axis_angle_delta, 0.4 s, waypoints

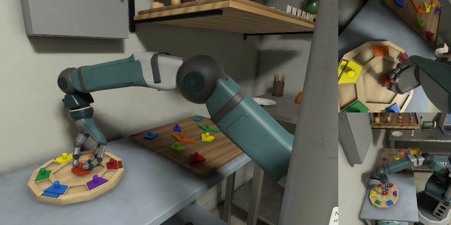R 396 486 43, -25 44 -86, 12 -87 -48, 11, tips 14 31 125, 23 58 124, 6 57 125. Base. Camera -216 356 367, 94 -20 -28, -20 -98 1

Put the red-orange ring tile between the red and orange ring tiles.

position: 0.0 0.0 2.0; rotation: 0.37 -0.06 0.93 6.0; gripper: 2.5; thumb: 0.1 -0.5 0.0; index: 0.1 0.7 0.1; middle: 0.0 0.9 0.1
base: 0.0 0.0 0.0
